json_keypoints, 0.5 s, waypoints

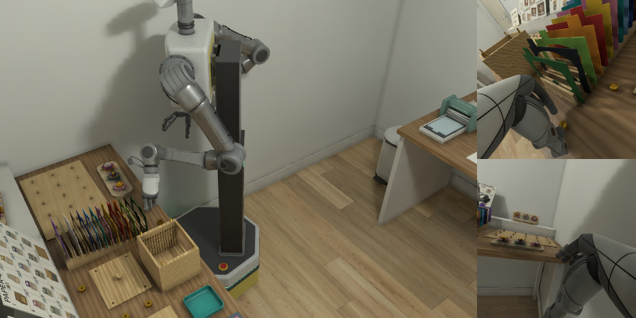R 161 -141 58, 32 54 -78, 87 16 47, 104, tips 9 -10 133, 25 112 135, 6 113 135, -11 113 131. L 215 349 17, 13 3 -99, 19 -98 0, 13, tips 16 -30 122, 18 -71 124, 7 -47 77, -11 -43 70. Base. Camera -226 1709 1349, 3 -79 -62, -100 -4 0
{"right": {"points": [122.3, -205.2, 151.8, 107.2, -150.4, 29.4, 214.9, -131.1, 87.2], "thumb": [8.8, -10.0, 133.1], "index": [24.9, 112.3, 134.9], "middle": [6.5, 112.7, 135.3], "ring": [-11.4, 113.2, 131.3]}, "left": {"points": [199.8, 345.5, 136.4, 218.1, 332.5, 17.4, 211.7, 364.8, 17.4], "thumb": [16.3, -30.0, 122.0], "index": [17.9, -71.3, 123.6], "middle": [6.6, -46.7, 77.1], "ring": [-10.7, -43.3, 69.8]}, "base": [0.0, 0.0, 0.000]}

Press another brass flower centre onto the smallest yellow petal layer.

{"right": {"points": [122.2, -205.3, 151.9, 107.1, -150.5, 29.4, 214.8, -131.3, 87.2], "thumb": [8.8, -9.9, 133.1], "index": [24.9, 112.2, 134.9], "middle": [6.5, 112.7, 135.4], "ring": [-11.4, 113.1, 131.4]}, "left": {"points": [198.8, 344.9, 147.0, 217.8, 330.8, 28.0, 210.5, 365.8, 28.0], "thumb": [15.7, -28.0, 122.1], "index": [17.2, -73.5, 123.5], "middle": [6.6, -46.7, 79.7], "ring": [-10.7, -43.4, 70.7]}}
